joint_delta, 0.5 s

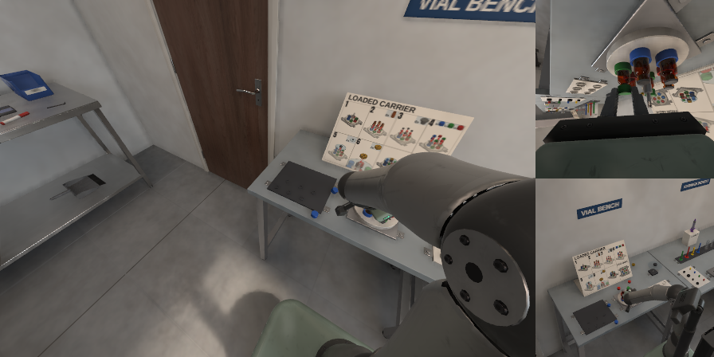R joints -70 9 -48 131 -63 45 121, 467 25 81, 50 -57 -65, 75 66 0, 23. Torso joints 405. Base. Camera 2 191 557, 60 35 -72, 50 -86 0

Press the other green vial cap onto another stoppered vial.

R506512500502498486506492 B500500500
